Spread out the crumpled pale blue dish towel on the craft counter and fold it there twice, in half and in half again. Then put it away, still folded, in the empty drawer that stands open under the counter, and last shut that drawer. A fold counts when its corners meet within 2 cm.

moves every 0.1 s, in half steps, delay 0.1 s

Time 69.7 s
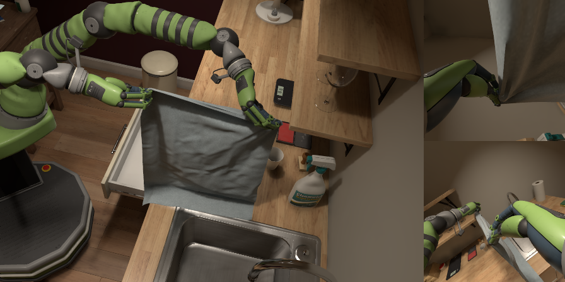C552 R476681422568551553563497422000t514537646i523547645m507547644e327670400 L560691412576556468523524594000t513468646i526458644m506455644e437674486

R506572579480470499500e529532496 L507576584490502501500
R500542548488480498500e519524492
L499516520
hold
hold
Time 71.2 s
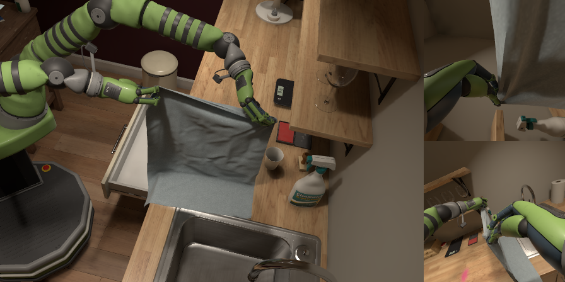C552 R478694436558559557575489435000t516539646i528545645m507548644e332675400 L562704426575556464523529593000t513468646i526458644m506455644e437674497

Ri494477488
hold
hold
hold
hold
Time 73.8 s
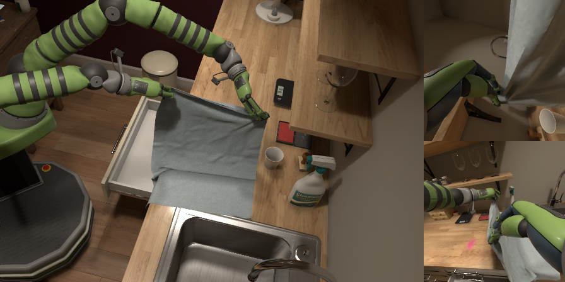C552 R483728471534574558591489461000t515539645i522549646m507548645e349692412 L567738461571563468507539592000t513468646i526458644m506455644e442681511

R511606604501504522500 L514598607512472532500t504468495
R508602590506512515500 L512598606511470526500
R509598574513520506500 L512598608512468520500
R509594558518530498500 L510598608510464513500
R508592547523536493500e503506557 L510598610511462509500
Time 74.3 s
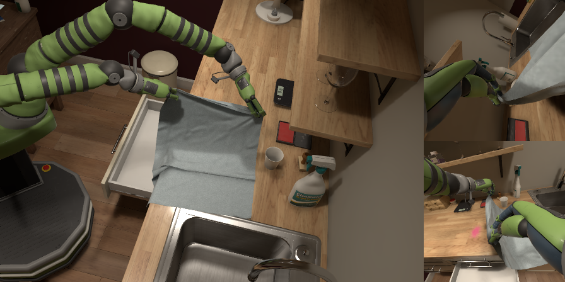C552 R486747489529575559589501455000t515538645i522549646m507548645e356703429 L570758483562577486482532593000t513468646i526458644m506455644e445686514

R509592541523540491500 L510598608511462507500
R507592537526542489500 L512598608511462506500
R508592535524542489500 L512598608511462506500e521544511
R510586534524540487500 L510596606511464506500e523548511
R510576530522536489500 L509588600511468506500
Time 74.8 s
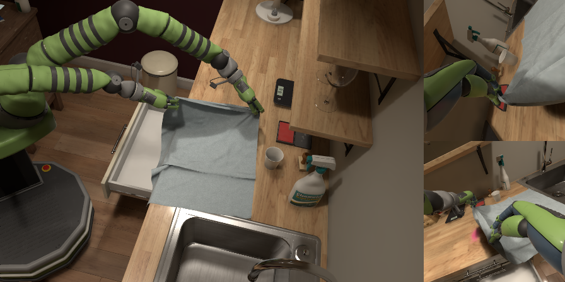C552 R490764496549563560574505433000t515538645i522548646m507547645e356703443 L573778505559580507458524587000t513468646i526458644m506455644e448692517

R515564526517530490500 L508578592510474503500
R518548518511520493500 L508562578506482501500
R519538512506512497500 L506548565504488501500
R515524506 L504534549
R510516501 L502522534
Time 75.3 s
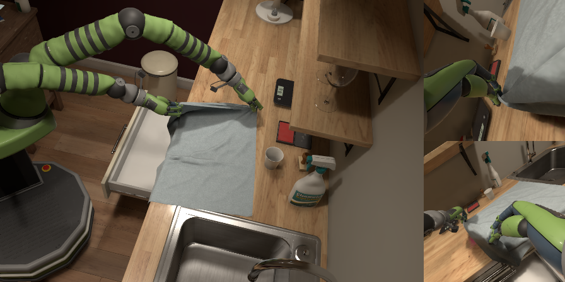C552 R494775501561555557563508423000t515538645i522548646m507547645e356713458 L575792522555581519445518581000t513468646i526458644m506455645e451700520

hold
hold
hold
R496498499 L498498502
hold
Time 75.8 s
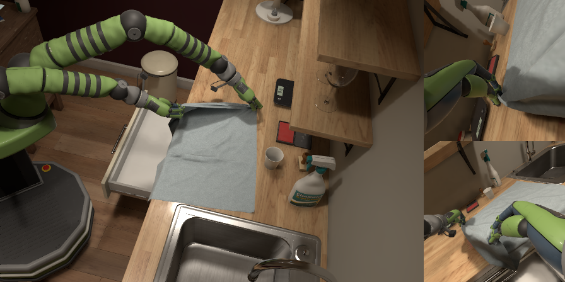C552 R496776501562555556563509423000t515538645i522548646m507547645e358718458 L575795525555581520444518581000t513468646i526458644m506455645e452703522

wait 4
Lt504469495m499512494
Lt503479498i494509494m500504496
Lt502500501i498493498m500491498
Lt502513501i499481500m500486499
Lt503518501i498479500m500483500
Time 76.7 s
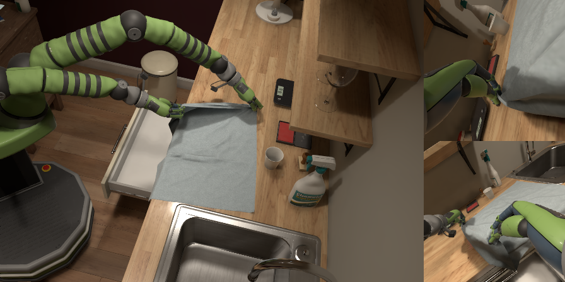C552 R496776501562555557563509423000t515538645i522548646m507547645e358718458 L576795525555581520444518581000t512466646i525455644m506451644e452703522

Lt502517500i499482501m500487501
Lt500507499i499493500m500494500
Lt500501500
L496496499i500502500
L496486501
L498474504
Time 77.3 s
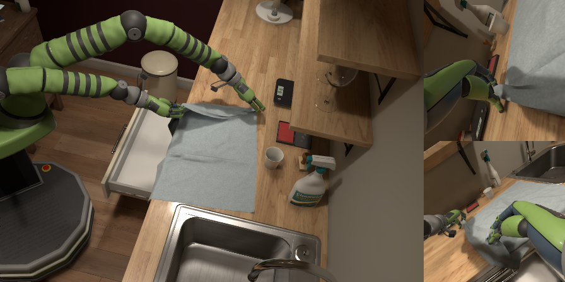C552 R496776500562555557563509423000t515538645i522548646m507547645e358718458 L576795525555581520444518581033t515483647i523435644m506435644e452704522

L497452508
L493434507500502502500t500504499i500496500m500497500
L477420503499506508500t500509499i500491500m500491500
L456416496498510516500t500514498i500487500m500487500
L429418489497516526500t500511499i500490500
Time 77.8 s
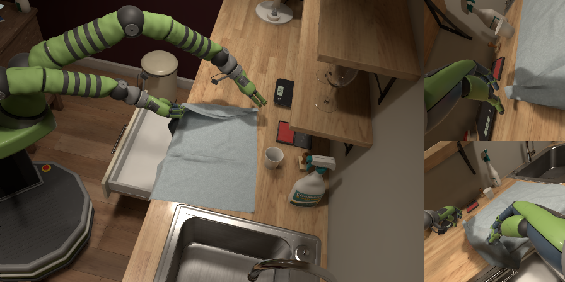C552 R496776500562555556563509423000t515538645i522548646m507547645e358718458 L574785526554582519445517582044t515488646i523430644m506429644e450699521

L406420482494520533500
L388426475493524541500
L381428472492526545500
L375438468494526546500
L372448463494524544500
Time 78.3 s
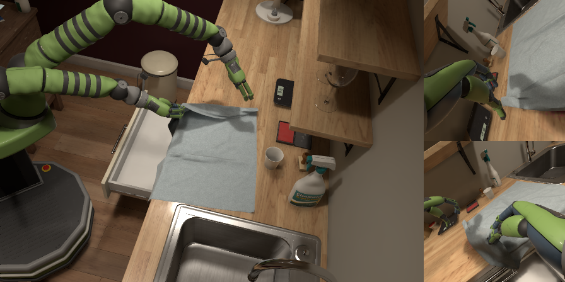C552 R496776500562555557563509423000t515538645i522548646m507547645e358718458 L555771522536593509455509589060t515497645i523422644m506422644e443684517

L369462455495522542500
L368474449493522539500
L368484447493522537500
L376490448494520533500
L397492456496516528500
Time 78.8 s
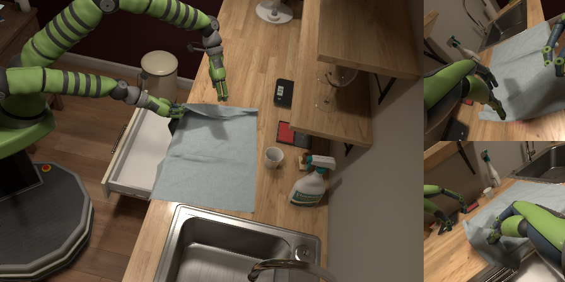C552 R496776500562555557563509423000t515538645i522548646m507547645e358718458 L529766512512599502467502594060t515497645i523422644m506422644e434673515

L422494466497512522500
L450496479
L473498490
hold
hold
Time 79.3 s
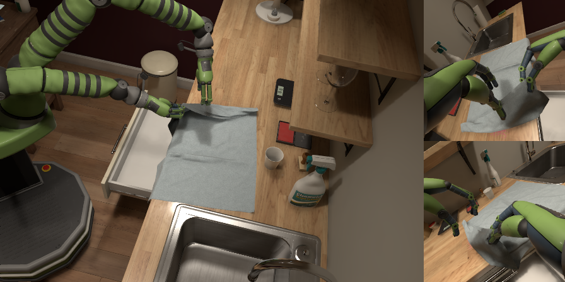C552 R496776500562555556563509423000t515538645i522548646m507547645e358718458 L516765507501600501473500596060t515497645i523422644m506422644e430668514

hold
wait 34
L492516497500506500500
L489536494498510500500
L485564492498516502500
L485582492498516502500e539538495
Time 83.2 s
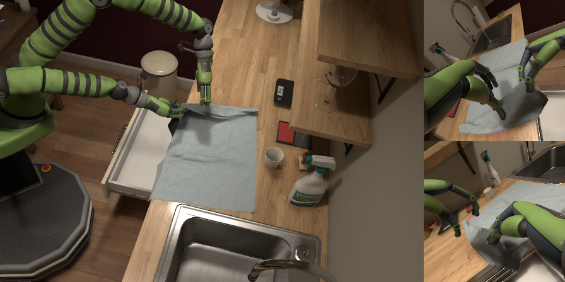C552 R496776500562555556563509423000t515538645i522548646m507547645e358718458 L516767507500600500476500597060t515497645i523422644m506422644e430669514

L487588494500514500500
L490584497
L494570499
L494556501
L496534501500500500500
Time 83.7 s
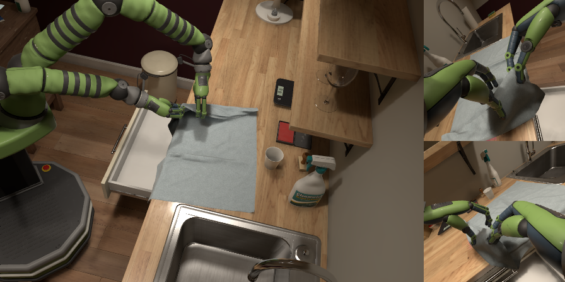C552 R496776500562555556563509423000t515538645i522548646m507547645e358718458 L514783505500600500483500599060t515497645i523422644m506422644e437675513

hold
hold
hold
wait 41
Lt500497500i500503500m500503500
Lt500495501i500505500m500505500
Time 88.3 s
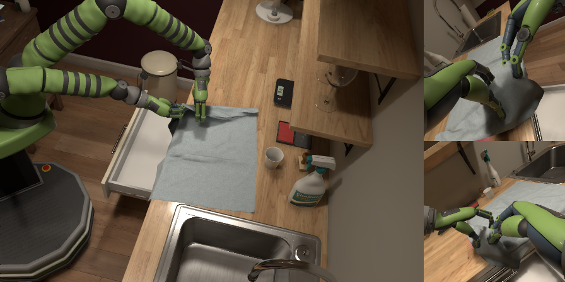C552 R496776500562555556563509423000t515538645i522548646m507547645e358718458 L514788506500600500483500599060t515497645i523422644m506422644e439677513

Li500505500
Lt500495500i500505500m500505500
Lt500496500i500505500m500505500
Lt500496500i500505500m500505500
Lt500495500i500505500m500505500
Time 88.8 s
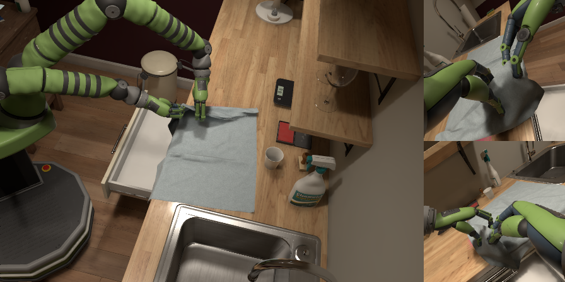C552 R496776500562555556563509423000t515538645i522548646m507547645e358718458 L514788506500600500483500599045t515489646i523430644m506430644e439677513

Lt499495500i500505500m500505500
Lt499495500i500505500m500505500
Lt500495500i500505500m500505500
Lt500495500i500505500m500505500
Lt500495500i500505500m500505500
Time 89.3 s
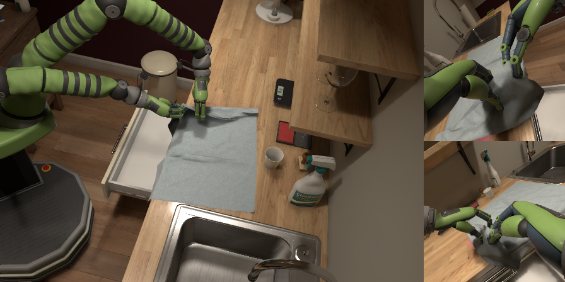C552 R496776500562555556563509423000t515538645i522548646m507547645e358718458 L514788506500600500483500599029t515481647i523438644m506437644e439677513

Lt500495500i500505500m500505500
Lt500495500i500505500m500505500
Lt500495500i500505500m500505500
Lt500495500i500505500m500505500
Lt500495500i500505500m500505500
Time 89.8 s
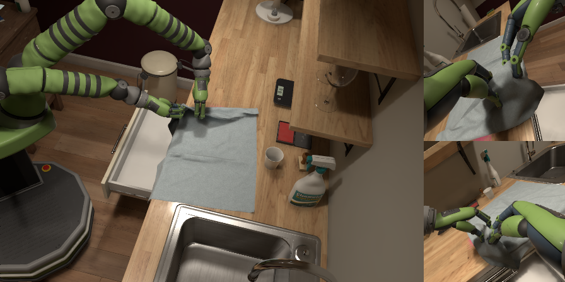C552 R496776500562555556563509423000t515538645i522548646m507547645e358718458 L514788506500600500483500599014t515474647i523445644m506445644e439677513

Lt500496500i500505500m500505500
Lt500496499i500505500m500505500
Lt500496499i500505500m500505500
Lt500496499i500505500m500505500
Lt500495500i500506500m500505500
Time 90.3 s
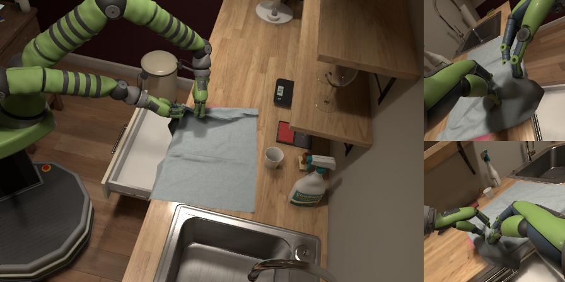C552 R496776500562555556563509423000t515538645i522548646m507547645e358718458 L514788506500600500483500599000t515468646i523452644m506452644e439677513

Lt500495499i500507499m500505499
Lt500499500i499505499m500503500
Lt500493500i498506497m500502499
Lt501487499i496509495m500504497
Lt501482498i496511494m500505496
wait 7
Ri496477488 Lt502480498i496513494m500507497
Rt501519498i498486492m499494496 Lt503470495i494518490m499510495
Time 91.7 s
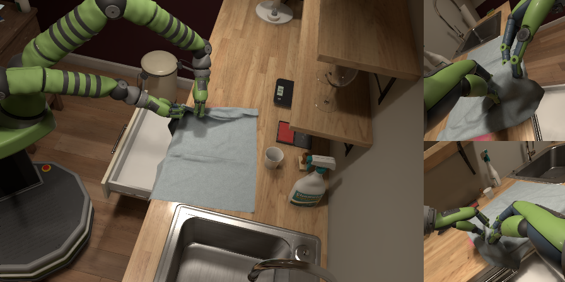C552 R496776500562555557563509423000t515538645i522548646m507547645e358718458 L514788506500600500483500599000t514466646i524455645m506455644e439677513

Rt500497501i500502496m499507498 Lt503468494i494519489m499510494
Rt499482501i500515498m499515498 Lt503468494i493518490m499511494
Rt499478501i500515498m499515499 Lt503469494i492514492m500512494
Rt500480500i500514500m500512500 Lt504469494i493516491
Rt500492500i500505501m500504501 Li497518490m500514493
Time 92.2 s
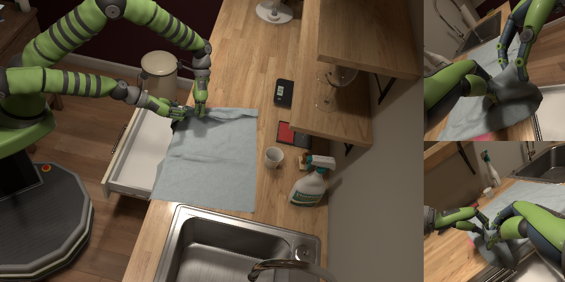C552 R496776500562555556563509423025t515521647i523562643m506562643e358718458 L514788506500600500483500599000t509463645i519457644m506453646e439677513

Rt500499500i500500501 Li498519490
R494496499m500499500 Lt507469494i495515492m498517491
R489490494498498500500m500499500
R479482487494496501500
R465468473488492502500
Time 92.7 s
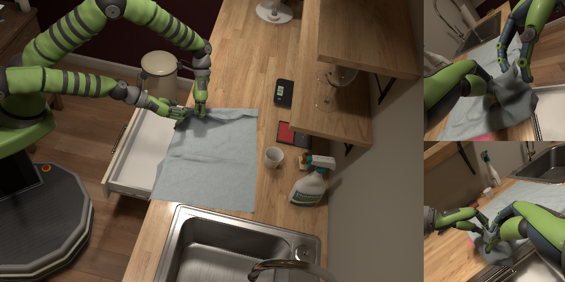C552 R496776500562555557563508423031t515518647i523564644m506564644e358717458 L514788506500600500483500599000t508462645i521461643m504452646e439677513

R453456460481488504500 Li496516491
R448450453475482505500 L495496509500502500500
R448452451469478506500 L493496523500506500500
R455460456463476505500 L488494547500512500500i495514492
R462470465459474503500 L483492568500518500500
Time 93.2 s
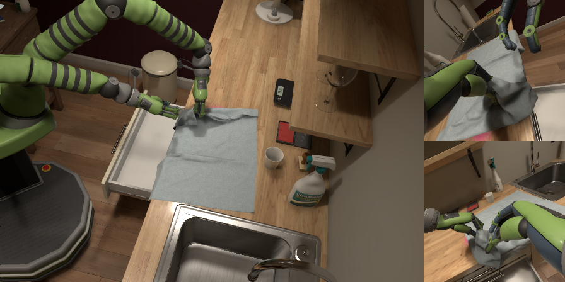C552 R487769492555564554570499429031t515518647i523564644m506564644e353701454 L514787507500600500485500599000t508462645i522463642m504452646e439677514

R467476472457474503500 L477492588500524500500
R471482474457474503500 L475496598500526500500i495511493
R475482475458474501500 L473506597500526500500
R477482475458472501500 L476516594500524500500
R477484477458472501500 L478524588500522500500
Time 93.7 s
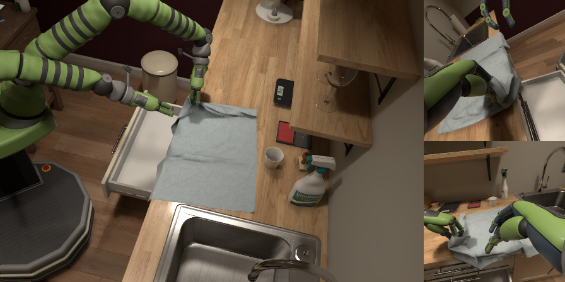C552 R482765486545579542582482445031t515518647i523564644m506564644e350692448 L510787524500600500500500600000t508461645i522464641m504451647e440681519

R475486477458472501500t500498500i500503500m500503500 L479532582500520500500
R477486477458472501500t500492500i500508500m500508500 L483532572500516500500
R475490479457470503500t500489500i500510500m500510500 L486530563500512500500
R477490477457470503500t500491499m500508500 L492522549
R477490479457470503500 L493516537
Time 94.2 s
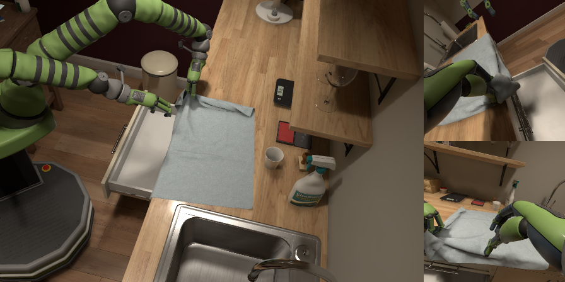C552 R477764481538589525590471468047t515510647i523572644m506572644e348688444 L507793539500600500512501599000t508461645i522464641m504451647e443688526

R477492477458470501500 L497510524
R474492481458470501500 L496504514
R475494477458470501500
R475496479458470501500
R475498479460470501500
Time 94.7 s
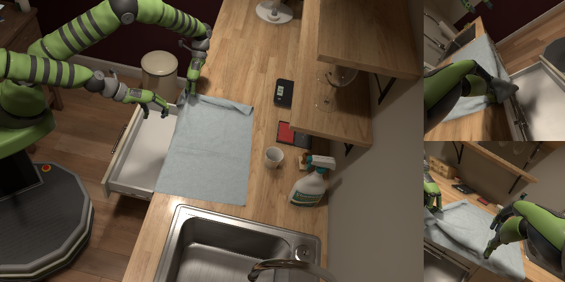C552 R473763475534594506594467496052t515507646i523574644m506574644e346685439 L507795543500600500513500599000t508461645i522464641m504451647e444691528

R476496481460470501500
R477500479459470503500
R477502479459470503500
R475502479459468503500
R474502481459468503500
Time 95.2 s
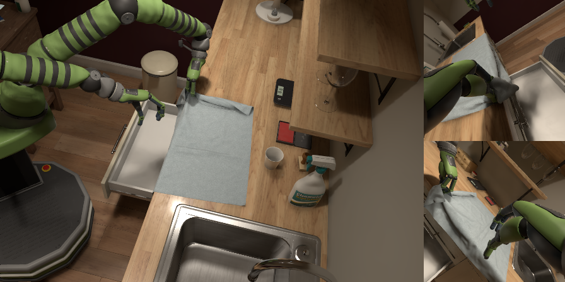C552 R469763470533593487592471524052t515507646i523574644m506575644e345682436 L507795543500600500513500599000t508461645i522464641m504451647e444691528

R474504481459468503500
R474504481459468503500
R475506479461468503500
R475506479461468503500
R475508479461468503500
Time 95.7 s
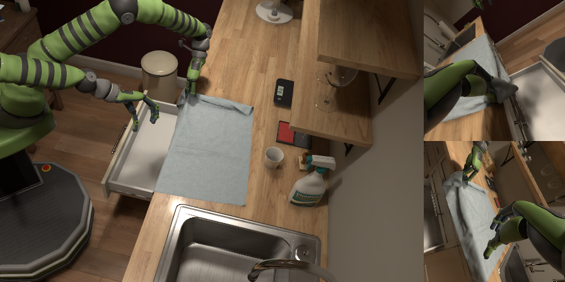C552 R465764465536588469585483550052t515507646i523574644m506575644e344680432 L507795543500600500513500599000t508461645i522464641m504451647e444691528

R473510478461466505500
R475510477463466505500
R473512478463464505500
R475512479463466503500
R473512478463466503500
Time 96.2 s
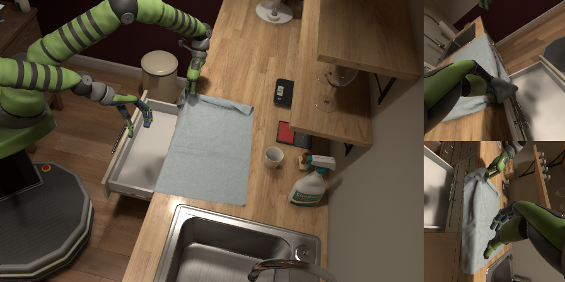C552 R461765460542580457571501571052t515507646i523574644m506575644e343679428 L507795543500600500513500599000t508461645i522464641m504451647e444691528

R475510479463466503500
R475510479467468504500e500504470
R480508481473474503500
R483506488479482503500
R489502493488490502500
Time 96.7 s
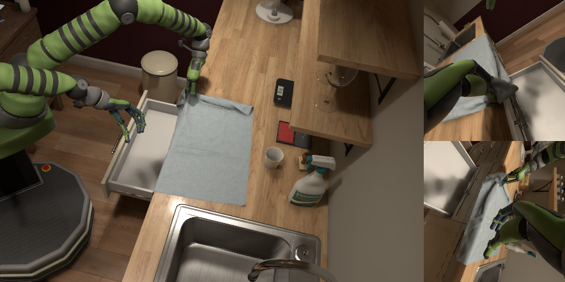C552 R457767456551570450554519582052t515507646i523574644m506575644e341678423 L507795543500600500513500599000t508461645i522464641m504451647e444691528

hold
R494498499498498500500
R496498501
hold
hold
